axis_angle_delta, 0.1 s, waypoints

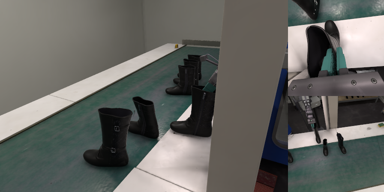R 597 -174 226, 49 -23 -84, -37 -93 4, 8. Base. Camera 749 682 596, 14 -90 -42, -99 -12 -6

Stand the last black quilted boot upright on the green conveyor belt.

position: 0.0 0.0 1.7; rotation: 0.42 -0.69 0.59 0.5; gripper: 0.0
base: 0.0 0.0 0.0
